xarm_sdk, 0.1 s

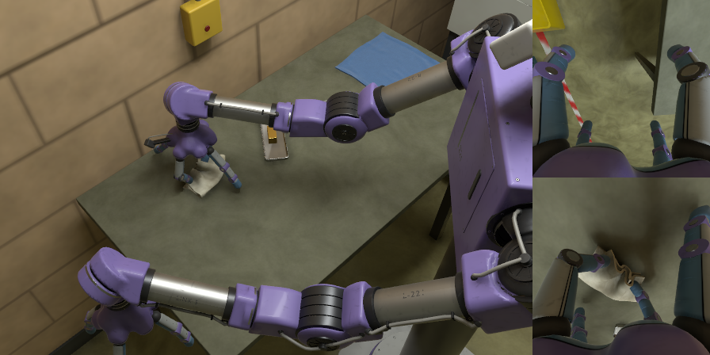R 731 -265 24, 0 0 -100, -36 -93 0, 57, tips 0 -40 178, 136 0 166, 0 36 177, -135 0 166. L 736 258 92, 0 0 -100, 0 -100 0, 195, tips 0 110 179, 110 0 179, 0 -110 179, -110 0 179. Camera 365 681 1244, 11 -61 -79, -99 -14 -3
right.set_servo_cartesian([731.3, -265.5, 23.8, 179.9, -0.2, -20.9])
right.set_gripper_position(247)
right.move_thumb(0.0, -40.1, 178.2)
right.move_index(135.9, 0.0, 166.2)
right.move_middle(-0.2, 36.4, 177.4)
right.move_ring(-134.7, 0.0, 166.4)
left.set_servo_cartesian([736.2, 258.1, 92.3, -180.0, 0.0, 0.0])
left.set_gripper_position(850)
left.move_thumb(0.0, 109.8, 178.8)
left.move_index(109.9, 0.0, 178.8)
left.move_middle(0.0, -109.9, 178.8)
left.move_ring(-109.9, 0.0, 178.8)

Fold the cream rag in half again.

right.set_servo_cartesian([730.8, -263.0, 37.0, 179.9, -0.2, -20.9])
right.set_gripper_position(257)
right.move_thumb(0.0, -41.2, 178.6)
right.move_index(143.1, 0.0, 160.3)
right.move_middle(-0.2, 37.8, 177.9)
right.move_ring(-140.0, 0.0, 162.8)
left.set_servo_cartesian([736.3, 258.1, 92.4, -180.0, 0.0, 0.0])
